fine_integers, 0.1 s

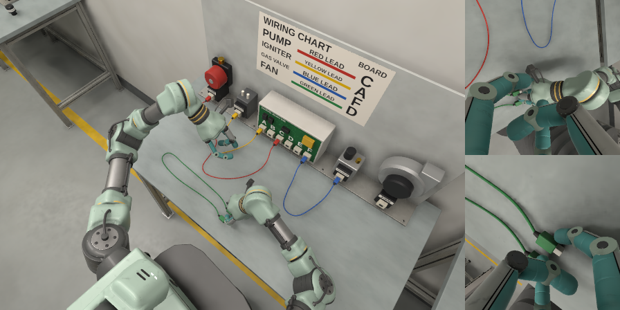R 397 169 885, -12 44 -89, -8 -90 -43, 36, tips 0 28 103, 22 12 146, -21 12 146. L 484 223 1147, 26 -58 -77, 34 -69 64, 35, tips 0 -29 102, 21 -12 147, -21 -12 147. Base. Camera 155 -128 1896, 35 39 -85, 71 -71 -3
39683,16935,88513,-26835,762,1818,3571,0,2799,10263,2161,1224,14646,-2144,1236,14619,48446,22347,114742,23960,5495,1716,3547,0,-2860,10227,2135,-1184,14726,-2113,-1176,14668,0,0,0

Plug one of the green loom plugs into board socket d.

39613,17089,88084,-26797,808,1814,3570,0,2796,10194,2150,1225,14651,-2170,1216,14577,48427,22292,114766,23963,5487,1719,3552,0,-2851,10198,2122,-1124,14750,-2115,-1186,14664,-1,1,-1
